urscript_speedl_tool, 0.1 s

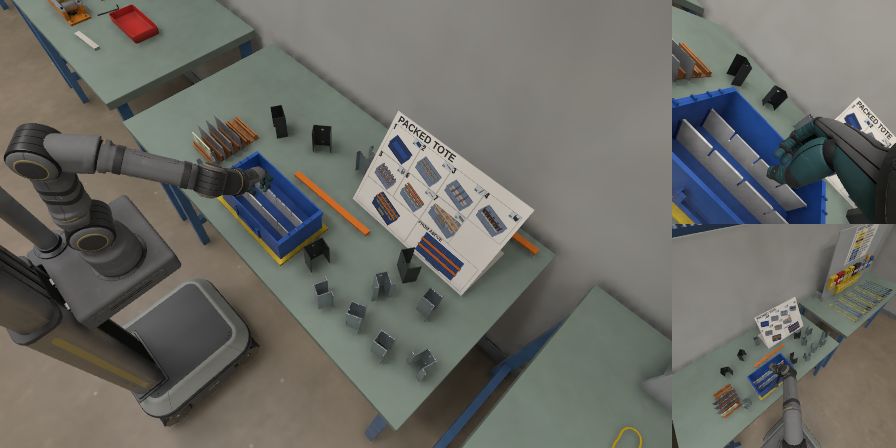R -200 882 650, 2 99 11, 69 -9 71, 12, tips 13 27 105, 17 52 105, 4 52 105. Base. Camera 1031, 0 85 52, 100 0 0

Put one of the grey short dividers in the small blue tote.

speedl(in_tool([0.132, 0.055, 0.014, 0.02, -0.05, 0.08]), a=5)
rq_move(215)
set_thumb([0.000, 0.000, 0.000])
set_index([0.000, 0.000, 0.000])
set_middle([0.000, 0.000, 0.000])
set_base([0.000, 0.000, 0.00])
